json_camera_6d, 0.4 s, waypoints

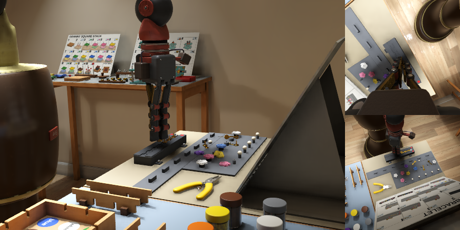R -36 40 941, 2 98 21, -60 -16 78, 1. Camera 287, -2 -98 -21
{"arm": {"position": [-0.036, 0.040, 0.941], "rotation": [-0.798, 0.136, -0.586, -0.602, -0.155, 0.783], "gripper": 0.001}}

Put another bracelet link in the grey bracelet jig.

{"arm": {"position": [-0.036, 0.048, 0.943], "rotation": [-0.798, 0.137, -0.586, -0.602, -0.155, 0.783], "gripper": 0.000}}
